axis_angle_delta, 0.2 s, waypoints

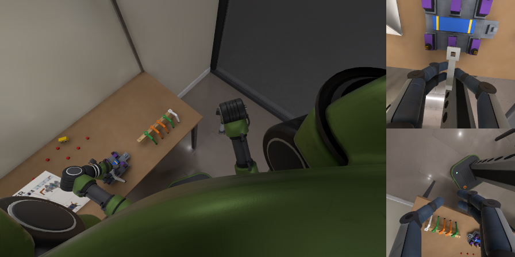R 315 -247 319, -13 2 -99, -88 45 12, 25, tips 0 -22 146, 12 21 147, -12 21 147. L 304 359 135, -7 2 -100, 49 -87 -5, 7, tips 0 13 145, 12 -11 147, -12 -12 146. Base. Camera 84 -18 1006, 36 -12 -92, -32 -95 0

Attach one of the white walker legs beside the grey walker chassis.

right position: 0.1 0.0 0.0; gripper: 2.5; thumb: 0.0 0.0 -0.1; index: 0.0 0.0 0.0; middle: 0.0 0.0 0.0
left position: -1.0 0.0 -2.1; rotation: 0.67 -0.74 0.00 2.9; gripper: 0.0; thumb: 0.0 -0.7 -0.3; index: 0.0 0.7 -0.3; middle: 0.0 0.7 -0.2
base: 0.0 0.0 0.0
